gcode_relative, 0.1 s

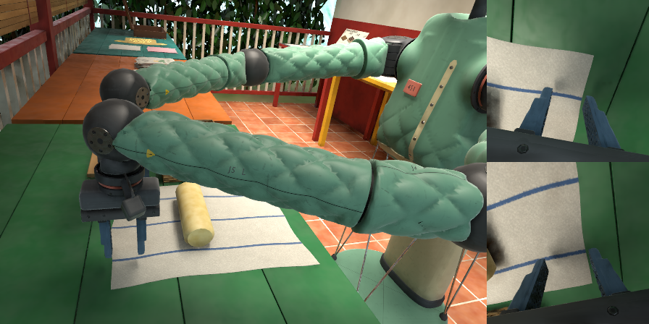R 990 105 838, 0 0 -100, 100 -4 0, 52. L 1001 291 836, 0 0 -100, 100 -3 0, 40. Camera 986 750 1226, -32 -84 -44, -95 31 11

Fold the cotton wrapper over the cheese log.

T1 G91 G1 X0.0 Y0.1 Z0.0 A-0.1 B0.2 C0.0 S49.3
T2 G91 G1 X0.0 Y0.1 Z0.0
